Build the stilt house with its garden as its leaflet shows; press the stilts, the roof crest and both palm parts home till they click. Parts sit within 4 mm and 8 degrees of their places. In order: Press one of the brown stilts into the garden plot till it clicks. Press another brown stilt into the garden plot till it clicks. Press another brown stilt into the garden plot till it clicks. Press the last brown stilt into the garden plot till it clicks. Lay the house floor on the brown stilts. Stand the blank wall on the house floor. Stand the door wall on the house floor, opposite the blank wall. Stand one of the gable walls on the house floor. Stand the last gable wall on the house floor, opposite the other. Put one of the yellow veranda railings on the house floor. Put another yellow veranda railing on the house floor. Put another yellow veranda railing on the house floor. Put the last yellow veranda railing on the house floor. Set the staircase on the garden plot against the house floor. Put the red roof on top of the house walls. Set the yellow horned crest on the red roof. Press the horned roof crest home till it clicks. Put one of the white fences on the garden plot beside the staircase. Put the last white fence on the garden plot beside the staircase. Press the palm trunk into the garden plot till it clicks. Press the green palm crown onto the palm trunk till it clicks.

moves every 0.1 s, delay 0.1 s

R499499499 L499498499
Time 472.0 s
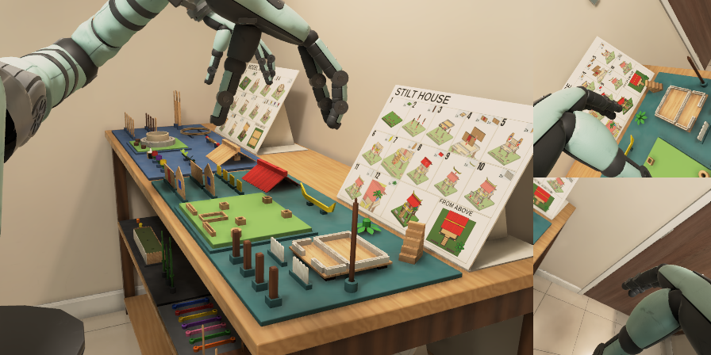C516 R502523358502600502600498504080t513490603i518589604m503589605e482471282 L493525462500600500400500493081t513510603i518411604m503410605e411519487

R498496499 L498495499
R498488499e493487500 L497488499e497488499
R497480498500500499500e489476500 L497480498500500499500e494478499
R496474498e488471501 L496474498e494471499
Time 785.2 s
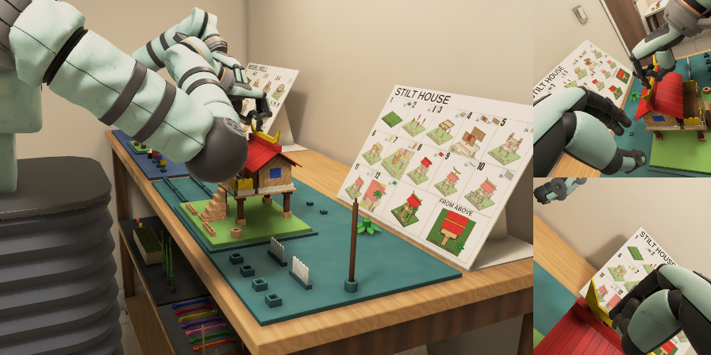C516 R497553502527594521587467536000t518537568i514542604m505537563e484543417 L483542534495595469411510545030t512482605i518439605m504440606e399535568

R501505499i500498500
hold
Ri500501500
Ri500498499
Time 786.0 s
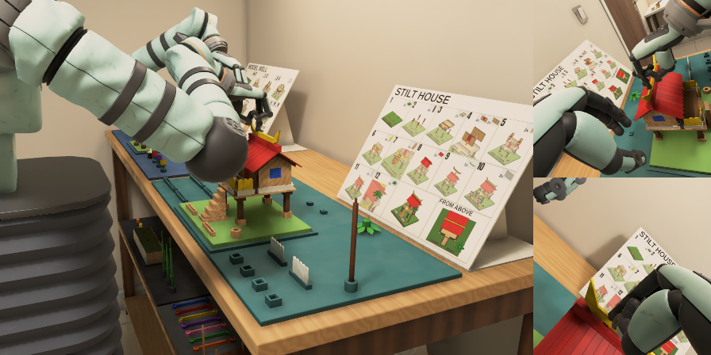C516 R497553502527594522587467536000t518537568i515540604m505537563e484543417 L483542534495595469411510545030t512482605i518439605m504440606e399535568

R500494498i500498499
R500492496
R501494492i500501500e504497495
R502496489
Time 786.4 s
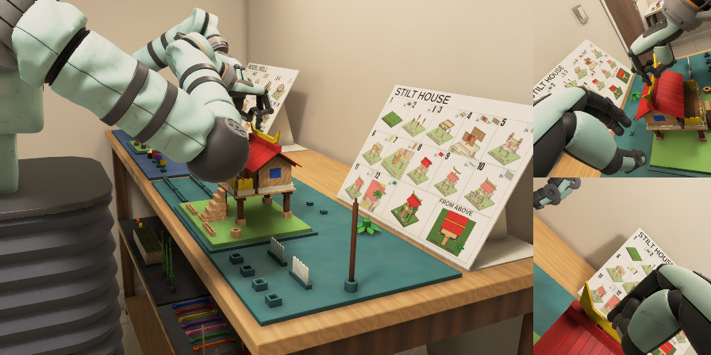C516 R498551501526594521587468537000t518537568i515538603m505537563e484543416 L483542534495595469411510545030t512482605i518439605m504440606e399535569

R503498488i500502501
R504499487
R504499488
R504500490
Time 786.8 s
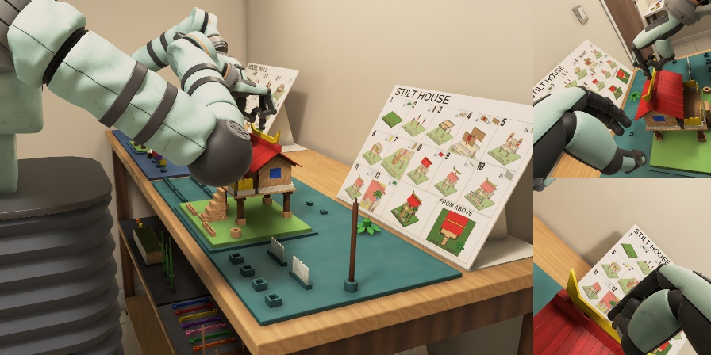C516 R499551497526594521587468537000t518537568i515540605m505537563e485543413 L483542534495595469411510545030t512482605i518439605m504440606e399535569

R502502494
R501503496
R500503497
R500502498
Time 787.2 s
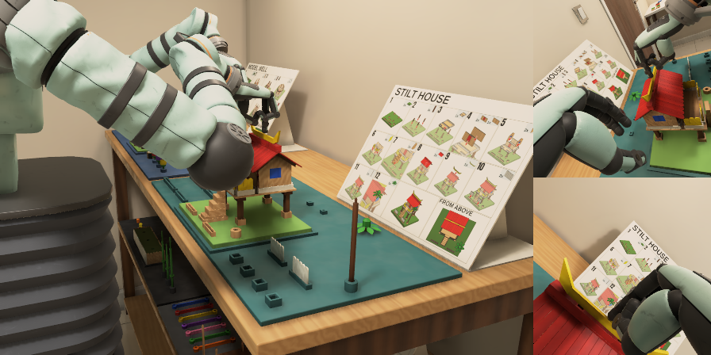C516 R500553495526594521587468537000t518537568i515540604m505537563e486544410 L483542534495595469411510545030t512482605i518439605m504440606e399535569

R499502499
R499502499
R500503499i499500500
R501504499
